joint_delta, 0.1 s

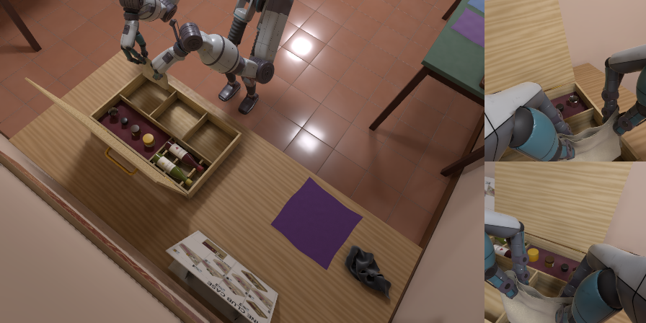R joints 57 17 -14 112 34 -96 33, 741 -99 1035, -2 37 -93, 100 6 0, 0, tips 21 42 154, 29 62 155, 5 63 155. L joints 61 14 -24 110 32 -94 39, 742 2 1034, -4 -37 -93, -99 10 0, 0, tips 21 -46 155, 30 -66 156, 5 -65 155. Torso joints 481. Base. Camera 1341 774 2197, -37 -17 -91, -58 81 8

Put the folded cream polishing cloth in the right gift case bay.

R494502496498499507493500t502517495i499492497m501496498 L496502495495500509490500t501480494i499511496m501505498 B500500500
